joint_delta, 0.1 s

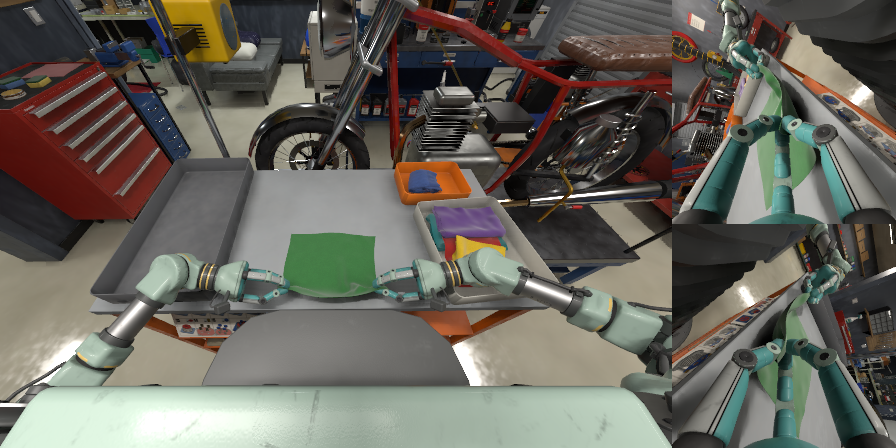R joints 27 61 -61 116 141 -46 -17, 320 -109 954, -4 94 -33, 85 21 48, 0, tips 0 -6 149, 6 5 148, -8 6 149. L joints -2 44 -14 116 131 -80 9, 317 132 955, -1 -94 -33, -86 18 -48, 0, tips 0 5 147, 6 -6 148, -7 -7 148. Torso joints 461. Base. Head 0 52. Camera 99 0 1490, 61 0 -79, 0 -100 0

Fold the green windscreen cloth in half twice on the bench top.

R511493497473570493560516t500520488i479487485m523485484 L522505483473533525573512t500483490i479514485m519513485 B500500500 E500500
